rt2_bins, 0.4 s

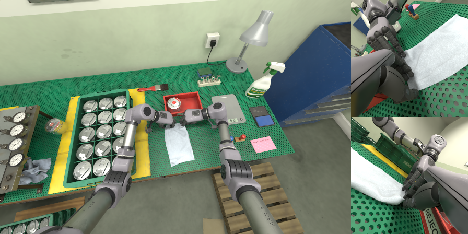R 530 -5 31, -6 47 -88, -20 86 47, 0, tips 14 38 126, 21 49 125, 5 48 126, -12 43 56, -28 40 51. L 508 89 19, 0 0 -100, -30 95 0, 29, tips 15 -25 125, 22 -69 125, 5 -69 126, -11 -40 66, -27 -38 59. Base. Head 6 63. Camera 222 7 738, 44 5 -89, 11 -99 0

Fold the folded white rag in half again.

0 128 128 128 128 128 128 255 128 128 128 128 128 128 128 128 128 128 128 128 128 128 128 128 127 125 128 128 128 176 128 128 128 128 127 128 128 128 128 128 128 128 128 128 128 128 128 128 128 128
